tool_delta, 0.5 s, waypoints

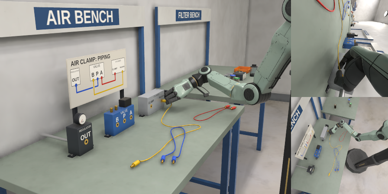R 109 461 1567, -72 59 36, -48 -5 -87, 0, tips 22 39 129, 25 64 131, 8 52 90, -13 48 79. Base. Camera 500, -1 26 96, 100 2 0

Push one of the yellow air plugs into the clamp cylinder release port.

R493500508500499499500t501507498i501496498m500500495r500500496 B500500500
